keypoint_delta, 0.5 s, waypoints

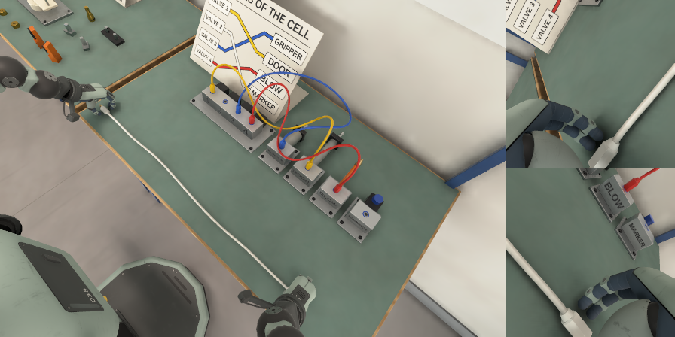R 150 725 30, 8 99 -7, 69 0 72, 30, tips 13 18 104, 20 60 105, 5 61 105, -8 34 55. L -431 725 568, -9 99 6, -68 -2 -73, 30, tips 13 -18 105, 20 -60 105, 6 -61 106, -8 -34 55. Base. Camera 738, 6 89 45, 100 -7 0

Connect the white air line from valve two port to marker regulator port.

R500502500507500508492501492t500505500i500495500m500493500r500500500 L500501500508501508492501491t500493500i500505500m500507499r500500500 B500500500
